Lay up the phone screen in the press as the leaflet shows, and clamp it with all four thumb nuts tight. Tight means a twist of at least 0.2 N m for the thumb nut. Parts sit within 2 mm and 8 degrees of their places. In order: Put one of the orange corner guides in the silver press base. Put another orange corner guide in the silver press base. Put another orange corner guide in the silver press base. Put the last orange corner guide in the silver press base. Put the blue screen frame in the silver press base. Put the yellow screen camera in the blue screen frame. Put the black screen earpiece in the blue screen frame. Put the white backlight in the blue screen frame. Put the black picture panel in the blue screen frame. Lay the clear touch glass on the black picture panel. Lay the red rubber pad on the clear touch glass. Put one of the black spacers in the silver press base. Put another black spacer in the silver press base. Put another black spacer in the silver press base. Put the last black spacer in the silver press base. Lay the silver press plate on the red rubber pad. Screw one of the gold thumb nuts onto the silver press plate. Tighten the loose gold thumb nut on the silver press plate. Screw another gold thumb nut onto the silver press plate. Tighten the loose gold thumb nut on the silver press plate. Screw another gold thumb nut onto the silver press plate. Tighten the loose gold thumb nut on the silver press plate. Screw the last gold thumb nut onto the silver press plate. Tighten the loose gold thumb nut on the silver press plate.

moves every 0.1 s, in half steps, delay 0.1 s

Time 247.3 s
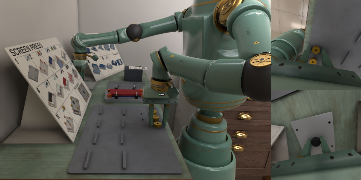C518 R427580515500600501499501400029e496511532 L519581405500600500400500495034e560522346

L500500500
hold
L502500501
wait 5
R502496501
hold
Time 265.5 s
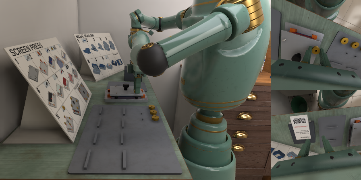C518 R498546546500600501518500402040e538498606 L501572465500600500512500401026e510523394

L501502498500576500500
L501502498500578500500
L501502498500576500500e509520504
L501502498500576500500e511522505
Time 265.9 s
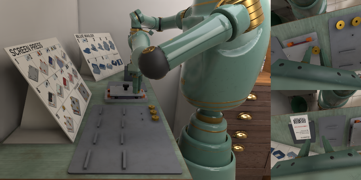C518 R498546546500600501518500402040e538498606 L501572465500600500456500410026e511526394

L501500498500576500500e509518504
L501500498500578500500e509516504
L501500498500578500500e509516504
L501500498500576500500e509514504
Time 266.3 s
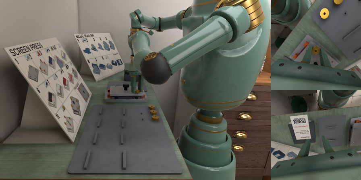C518 R498546546500600501518500402040e538498606 L501572465500600500414500449026e513530395

L501500498500574500500e509514504
L499500497500576500500e509516504
L499500497500576500500e511516505
L499500497499574502500e511516505
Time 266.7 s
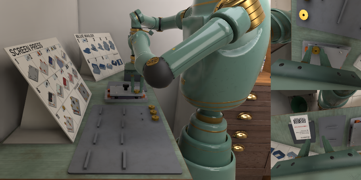C518 R498546546500600501518500402040e538498606 L502572465500600500400500504027e515533396

L499500497499574502500e510516507
L499500497500576500500e510516507
L499500497500576500500e503504499
L499500497500576500500e499498497
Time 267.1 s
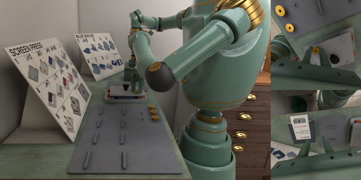C518 R498546546500600501518500402040e538498606 L501572465500600500418500557027e518537397

L499500497500576500500e499498497
L499500497499574502500e498496496
L499500497499574502500
L499502497500576500500e500500500
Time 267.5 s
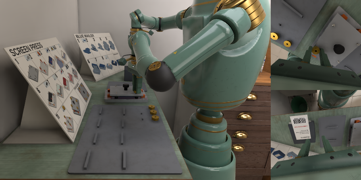C518 R498546546500600501518500402040e538498606 L501572465500600500462500593027e517536397

L499500497500576500500e499498497
L499500497499576502500
L499500497499574502500e498498499
L499500497500574500500e498498499
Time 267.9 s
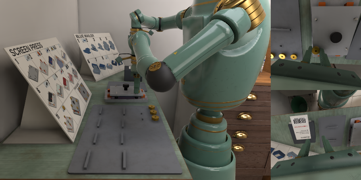C518 R498546546500600501518500402040e538498606 L501572465500600500519500598026e518537397

L498500499500576500500e502504501
L498500499500576500500e498496499
L498500499500576500500e498498499
L499500497499576502500e502504501
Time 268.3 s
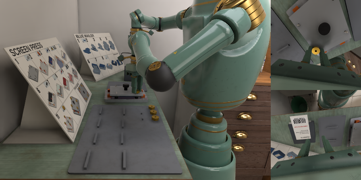C518 R498546546500600501518501402040e538498606 L501572465501600500569499572026e517536397

L499500497501574503500e499498497
L501500498500574500500
L501500498500576500500
L501500498500576500500e498500499
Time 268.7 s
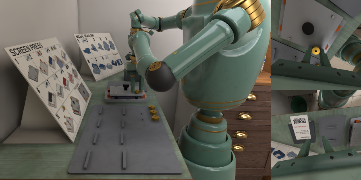C518 R498546546500600501518500402040e538498606 L501572465501600500597499524027e517536397

L501500498500576500500
L501498498500574500500
L501498498500560500500
L501498498500544500500
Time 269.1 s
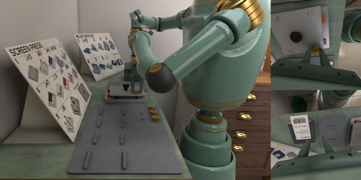C518 R498546546500600501518500402040e538498606 L501572465501600500595500469026e518538397

L501498498500524500500
L501498498500508500500
hold
hold
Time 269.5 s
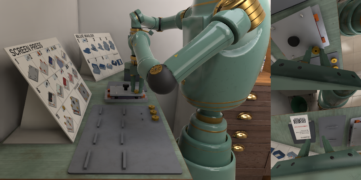C518 R498546546500600501518500402040e538498606 L501572465501600500589500454026e519539398

L501498498499498502510
hold
hold
hold
hold
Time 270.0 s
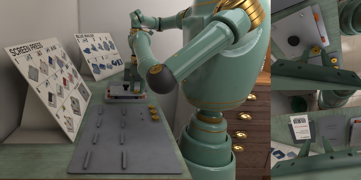C518 R498546546500600501518501402040e538498606 L502572465500600500589500455036e519538398

L501500498
L501502498500486500500
L500502500500460500500
L499500502500432500500e493488496
L500498500500410500500e492484494
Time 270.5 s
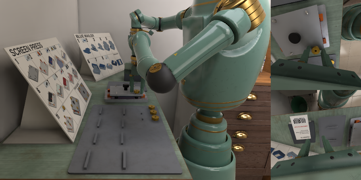C518 R498546546500600501518501402040e538498606 L501573465500600500597500474036e518538397

L501498498500398500500e487480491
L500498500500394500500e485478490
L500500500500392500500e487478491
L500500500500394500500e488480492
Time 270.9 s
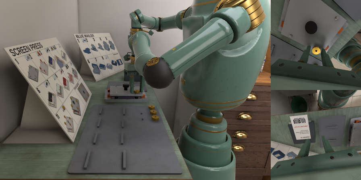C518 R498546546500600501518501402040e538498606 L501573465500600500587500549036e515533396

L501500498502394501500e488480492
L500498500500394500500e488480492
L500498500500394500500e489478495
L502498501500392500500e489480495
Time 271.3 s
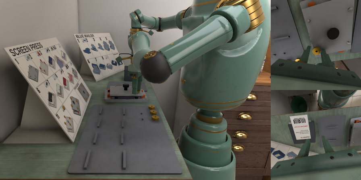C518 R498546546500600501518501402040e538498606 L501573465500600500525500597036e513529394

L503500499500394500500e489480495
L503500499500394500500e491480496
L502498501500392500500e491480496
L502498501500394500500e489480498
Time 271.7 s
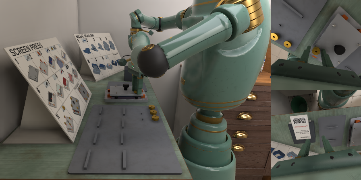C518 R498546546500600501518501402040e538498606 L501573465500600500447500585036e511524393

L500500500500394500500e492482497
L499500497500394500500e492482497
L501500498500392500500e492480497
L500498500500394500500e491480499
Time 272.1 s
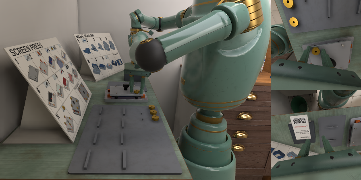C518 R498546546500600501518501402040e538498606 L501573465499600500402499520036e509520393

L502498501501394498500e491480499
L502498501501392498500e493482500
L500498500500394500500e493482500
L500500500500394500500e493482500
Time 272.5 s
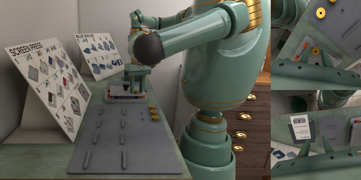C518 R498546546500600501518501402040e538498606 L501573465500600500418500442036e507516393

L503500499500394500500e493482500
L502498501500392500500e494482501
L502498501500392500500e494482501
L500498500500394500500e494482501
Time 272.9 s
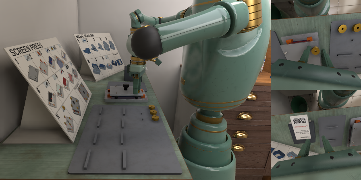C518 R498546546500600501518501402040e538498606 L502573465500600500486500401036e505512393

L501500498500404500500
L500500500500420500500
L500500500500446500500
L500498500500476500500
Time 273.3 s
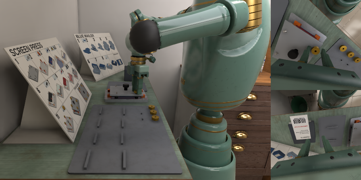C518 R498546546500600501518501402040e538498606 L501573465500600499550499413036e504508393

hold
hold
L501500498502502501497
hold
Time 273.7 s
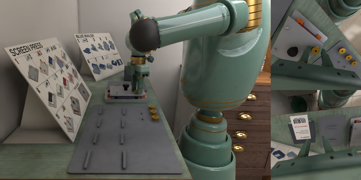C518 R498546546500600501518500402040e538498606 L501573465500600499555499416036e504507393

L500498500500500500500
L502498501500500500497
L502500501500500500500
L500500500500500500497
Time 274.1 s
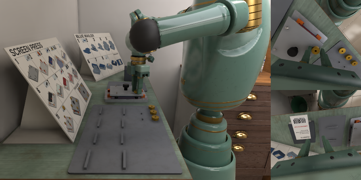C518 R498546546500600501518500402040e538498606 L502573465500600500554500416030e504508393

hold
L501498498500500500497
hold
hold
L501500498500500500497
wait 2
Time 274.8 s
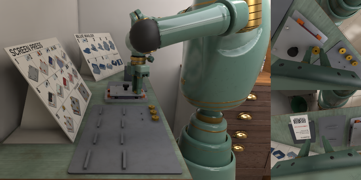C518 R498546546500600501518500402040e538498606 L501573465500600500554500416026e504508393

L503500499500524500500
L503500499500554500500
L503500499500580500500e504518501
L503500499500598500500e507522500
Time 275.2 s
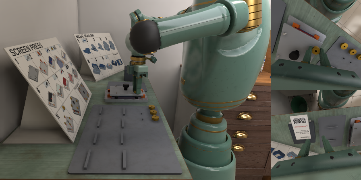C518 R498546546500600501518500402040e538498606 L501573465500600500530500405026e504508393

L503500499500608500500e507522500
L501500498500608500500e507520500
L501500498500608500500e507518500
L501500498500610500500e506518502
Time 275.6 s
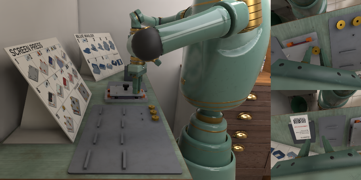C518 R498546546500600501518500402040e538498606 L501573465500600500453500412026e506513393

L501498498500608500500e506520502
L501498498500606500500e506518502
L501498498500608500500e506518502
L499498497499608502500e508518503
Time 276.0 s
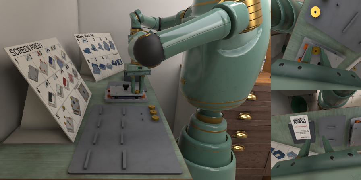C518 R498546546500600501518500402040e538498606 L501573465500600500403500474026e507517393

L499498497499608502500e509518501
L498498499500606500500e508516503
L500498500500606500500e508518503
L500498500500608500500e508518503
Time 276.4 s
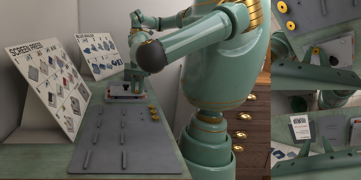C518 R498546546500600501518500402040e538498606 L501573465500600500415500553025e509521393

L500498500500608500500e508518503
L501498498500610500500e509518504
L501498498502608501500e511518502
L503498499502608501500e511520502
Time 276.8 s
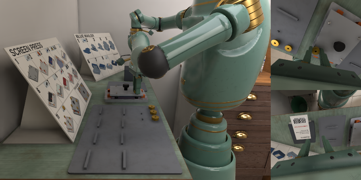C518 R498546546500600501518500402040e538498606 L501573465501600500480500598025e511525394

L501498498500608500500e511520505
L501498498500608500500e511520505
L501498498500608500500e511520505
L503498499500608500500e511520505
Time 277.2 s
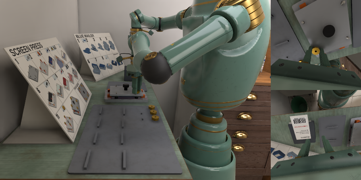C518 R498546546500600500518500402040e538498606 L501573465501600500558500581025e513530395

L501498498500608500500e513520506
L501498498500608500500e513522506
L503498499502606501500e514522507
L503498499500604500500e513520509
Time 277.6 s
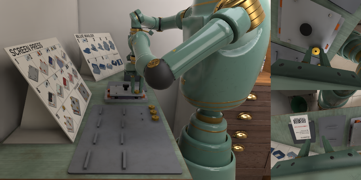C518 R498546546500600501518500402040e538498606 L501573465500600500599500513025e516535396

L503498499500586500500
L502498501500564500500
L500498500500536500500
hold
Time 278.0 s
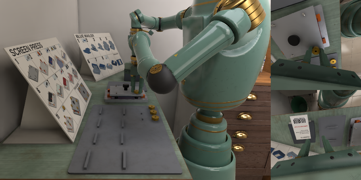C518 R498546546500600501518501402040e538498606 L501573465500600500590500456025e519538398

hold
L500498500500500500511
hold
hold
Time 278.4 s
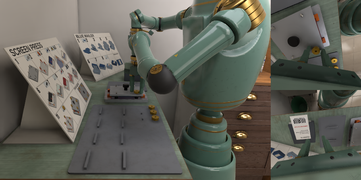C518 R498546546500600501518501402040e538498606 L501573465500600500589500454036e519538398

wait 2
L501500498
L501500498500494500500
L501500498500472500500
L501500498500446500500
L500500500500420500500e492486494
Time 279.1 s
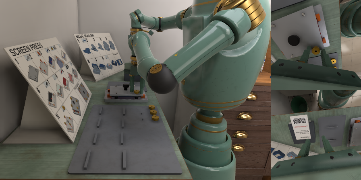C518 R498546546500600501518500402040e538498606 L501573465500600500593500463036e518538397

L500498500500400500500e490484493
L500498500500392500500e486480493
L500498500500392500500e486478493
L500498500500390500500e486478493
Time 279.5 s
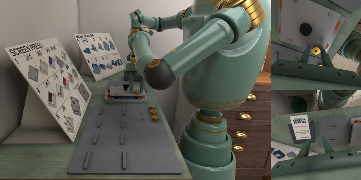C518 R498546546500600501518500402040e538498606 L501573465500600500595500531036e516534396

L501498498500390500500e487478491
L501500498500392500500e488478492
L500498500500392500500e489478495
L502498501500390500500e489480495
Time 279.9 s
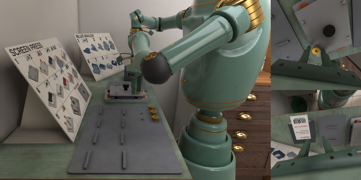C518 R498546546500600501518501402040e538498606 L501573465500600500541500591036e513529394

L502500501500392500500e489480495
L503500499500392500500e491480496
L501498498500392500500e491480496
L501498498500392500500e491480496
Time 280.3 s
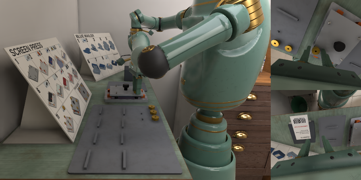C518 R498546546500600501518501402040e538498606 L501573465500600500461500592036e511525393

L503500499500392500500e491480499
L502500501500390500500e491480499
L500500500500392500500e491482499
L500498500500392500500e491482499
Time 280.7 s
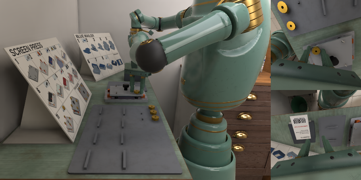C518 R498546546500600501518501402040e538498606 L502573465500600500406500534036e509520393

L500498500500392500500e493480500
L500498500501390498500e493480500
L500500500501392498500e493482500
L500500500500392500500e493482500
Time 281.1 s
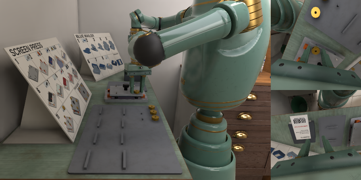C518 R498546546500600501518500402040e538498606 L501573465500600500412500453036e507516393

L500498500500392500500e492482502
L502498501500390500500e492480502
L502498501500392500500e494480501
L500496500500392500500e494480501
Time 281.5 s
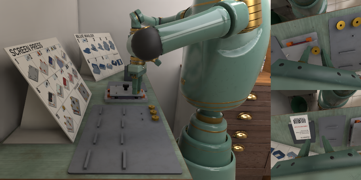C518 R498546546500600501518501402040e538498606 L501573465500600500474500403036e505512393

L501498498500394500500e496482499
L501500498500408500500
L503500499500430500500
L502498501500462500500
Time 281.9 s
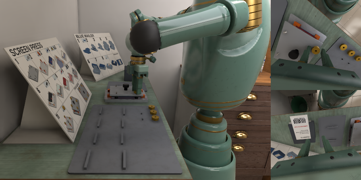C518 R498546546500600501518500402040e538498606 L501573465500600499549499413036e504508393

L502498501500488500500
hold
L501500498500500500497
hold
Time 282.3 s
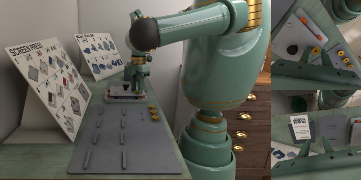C518 R498546546500600501518500402040e538498606 L501573465500600499563499423036e504507394

L500500500500502500497
hold
L502498501500500500497
hold
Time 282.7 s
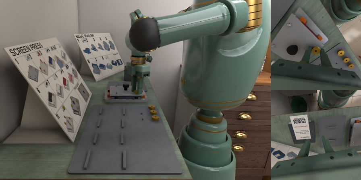C518 R498546546500600501518500402040e538498606 L501573465500600499563499422030e504507394

L503498499502500501497
hold
hold
hold
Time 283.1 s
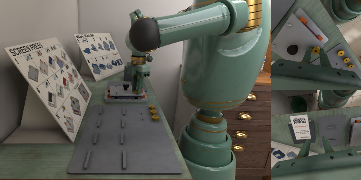C518 R498546546500600501518500402040e538498606 L501573465500600500563500422027e504507393

L500500500500524500500
L500500500500550500500
L502500501500574500500e503518499
L502500501500592500500e506522499
